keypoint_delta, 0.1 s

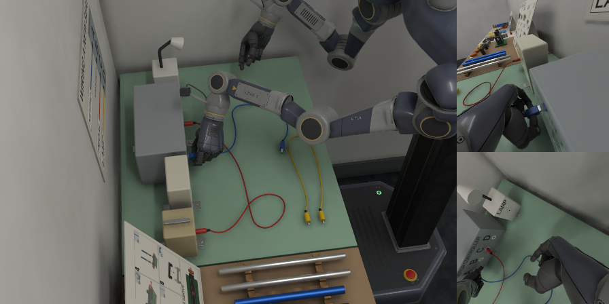R 31 1167 1316, -22 41 -88, -44 77 47, 15, tips 15 26 124, 15 68 125, 6 43 74, -10 40 66, -21 39 59. L -125 1266 1021, -43 90 -5, -13 0 99, 2, tips 17 -35 106, 18 -60 108, 6 -43 65, -10 -41 59, -21 -41 53. Base. Camera 1306, -1 77 64, 100 2 0

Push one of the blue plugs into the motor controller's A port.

R500500500497504502501497498t500500500i499500500m500500499r500501500l500500499 L494501500499499495498499504t502483490i504519488m500500498r500499498l500500499 B500500500
